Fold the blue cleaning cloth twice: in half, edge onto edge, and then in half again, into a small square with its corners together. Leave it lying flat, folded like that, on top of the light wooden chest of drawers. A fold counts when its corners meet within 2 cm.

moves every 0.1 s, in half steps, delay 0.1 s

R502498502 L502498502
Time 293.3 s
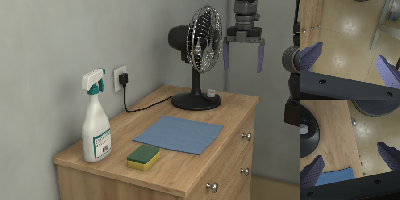C520 R582604598500600500588500453110e655528641 L631616501500600500588500453110e699541552

R498500490500498500500
R490504475500496502500
R480510455502492502500
R470512434503490504500
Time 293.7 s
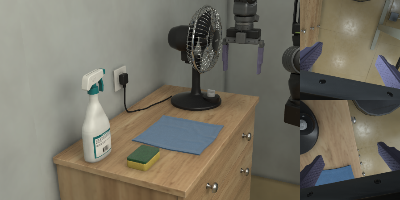C520 R579606591499600502590501457110e649527640 L631616501500600500588500453110e699541552

R464516421503488504500
R462518411503486504500
R460520407501484506500
R458520406501484506500
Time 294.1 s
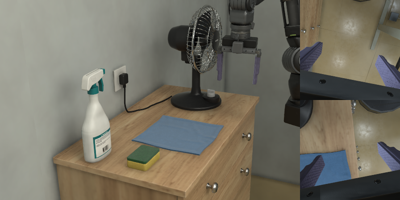C520 R570610571496600504594505467110e626529636 L631616501500600500588500453110e699541552

R460516418503484506500
R463514435503486504500
R467512449503486504500
R466514453503484506497e461524452
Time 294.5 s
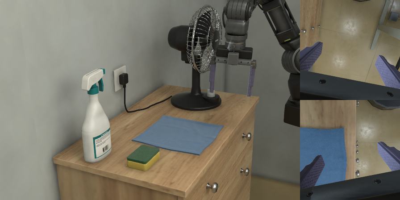C520 R562613558494600506597507476110e605538629 L631616501500600500588500453110e699541552

R456518455505480507500e483514434
R448518454507474507494e487516425
R439520464509472507500e487522425
R432522473511468506500e488526429
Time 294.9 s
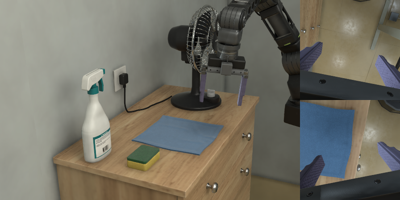C520 R550618548490599511599511494104e601542613 L631616501500600500588500453110e699541552

R430522484514466508497e487528437
R432522491514464508494e485530448
R431522500514464508500
R432522506513466506497
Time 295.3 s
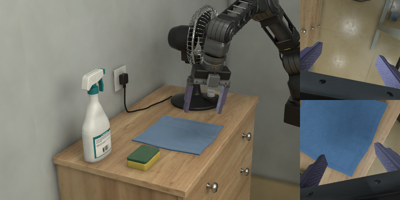C520 R535623545482597517596514522098e598549602 L631616501500600500588500453110e699541552

R431520512513466506500
R433520513514466508497
R436520515514466508500
R436518515513466506497
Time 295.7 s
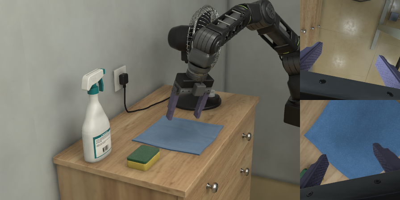C520 R520629548473594522587514548092e593556597 L631616501500600500588500453110e699541552

R434518515515466506500
R436518515515466506497
R435518513514466508500
R435518513514466508497
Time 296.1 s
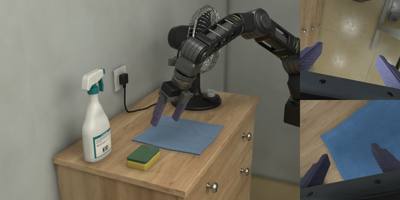C520 R503634551463590524568509572083e589563595 L631616501500600500588500453110e699541552

R435518513513466506500
R435518513513466506497
R439516512513468506500
R447514509511472506500
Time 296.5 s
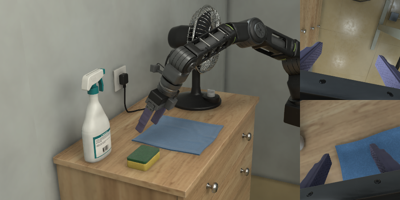C520 R490638553455586523550503586080e585571593 L631616501500600500588500453110e699541552

R459510507509478507500
R472506505507484505500
R485502505502490502500
hold
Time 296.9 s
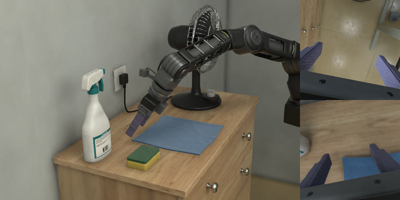C520 R483640554450584521539500592080e583575593 L631616501500600500588500453110e699541552

hold
hold
hold
hold
R506496501
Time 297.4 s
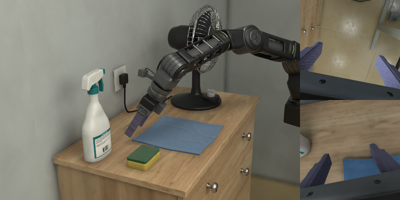C520 R483640554450584521538500592080e583575593 L631616501500600500588500453110e699541552

hold
R506496501
hold
hold
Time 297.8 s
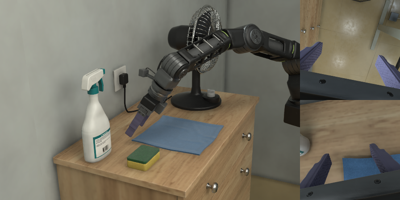C520 R483640554450584521539500592080e583574593 L631616501500600500588500453110e699541552

hold
R504500501500500502460
R504504501500500502460
R505506503500500500460
R505508503
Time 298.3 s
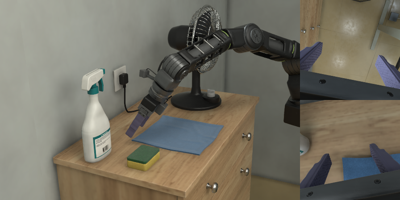C520 R483641554450584521539500592075e583574594 L631616501500600500588500453110e699541552

R504508501500500500463
R504508501
R507508503
R507508503
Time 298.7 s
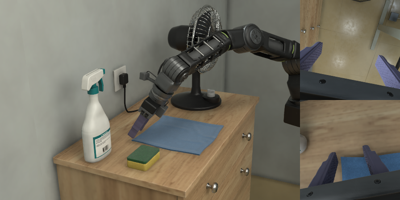C520 R484643554450584521539500592039e583574594 L631616501500600500588500453110e699541552

R504508501
R504508501
R504508501
R504508501
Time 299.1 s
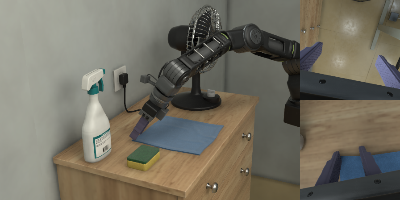C520 R484646555450584521539500592038e583574594 L631616501500600500588500453110e699541552

R504510501
R502498502
hold
hold
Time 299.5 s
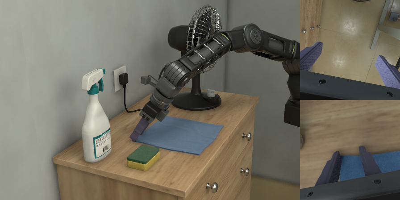C520 R484646555450584521539500592038e583574594 L631616501500600500588500453110e699541552

R504498501
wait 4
R504500501500500500490
R505500505
R507500507500500500490
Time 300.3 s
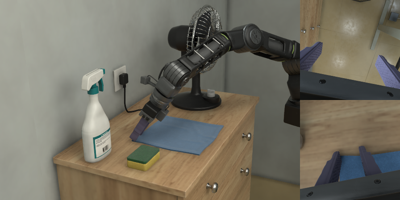C520 R484646555450584521538500592038e583573594 L631616501500600500588500453110e699541552

R508500511
R506500509500500500490
R506500509500500500490
R506500509500500500490
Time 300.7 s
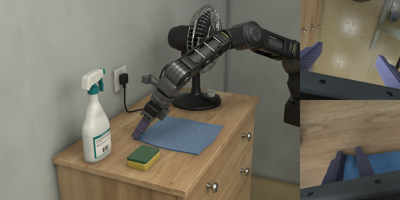C520 R485646556449584521539500592018e583571596 L631616501500600500588500453110e699541552

R506500511500500500491
R506500511500500500494
R505500507500500500495
hold
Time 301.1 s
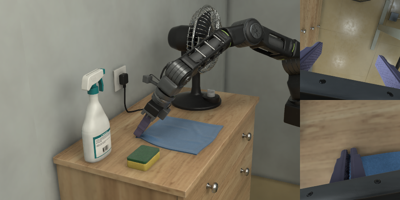C520 R486646558449584521538500592004e584569597 L631616501500600500588500453110e699541552

hold
R508484499502500502500
R515464493503502504490
R530448483503502508500
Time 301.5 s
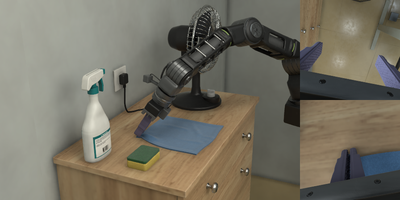C520 R487644558449583522539500592004e585567597 L631616501500600500588500453110e699541552

R544446474504500510500
R557454464506500511500
R566468458506500513500
R570484456506500513500
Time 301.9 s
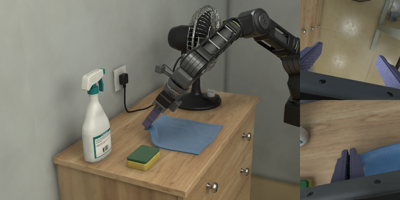C520 R497634551443578524539500592004e593558595 L631616501500600500588500453110e699541552

R571496455506500513500
R568504458506500511500
R562510461504500510500
R555512464503502508500
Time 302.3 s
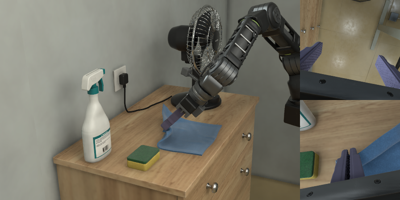C520 R511634541436571527538500592004e599556589 L631616501500600500588500453110e699541552

R550512469503500508500
R540510475503500506500
R530508483503500504500
R517504491500500502500
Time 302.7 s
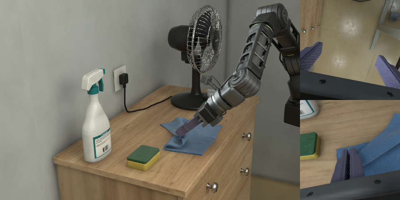C520 R521637535432567529539499592004e603557584 L631616501500600500588500453110e699541552

R508500499
hold
hold
hold
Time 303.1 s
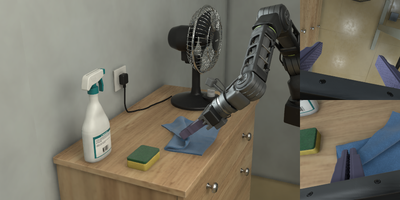C520 R522638534432567529539500592004e603557584 L631616501500600500588500453110e699541552

hold
R500498502
hold
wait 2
R511500496
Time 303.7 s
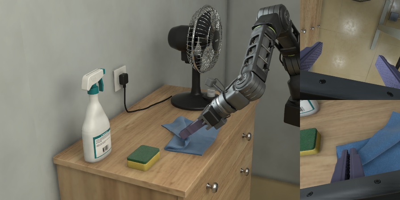C520 R522638534432567529539500592004e603557584 L631616501500600500588500453110e699541552

R519504493
R521504492
R519504493500500500524
hold
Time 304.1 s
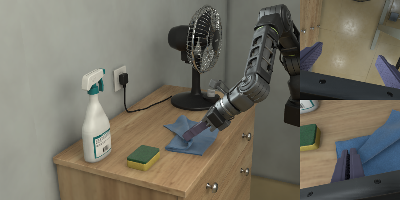C520 R526639532432567529539500592005e604557583 L631616501500600500588500453110e699541552

hold
hold
hold
hold
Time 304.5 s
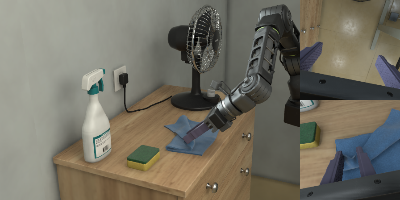C520 R526639532432567529539500592028e604557583 L631616501500600500588500453110e699541552

hold
R504498501
hold
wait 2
R506482499500500500504
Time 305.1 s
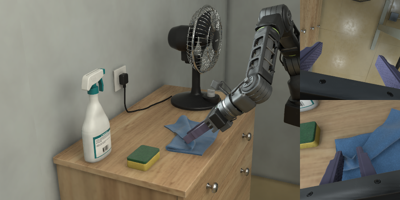C520 R526639533432567529539499592028e604557583 L631616501500600500588500453110e699541552

R508468501500502500508
R507466515495508497500
R500474535490516491500
R492488548487522486500
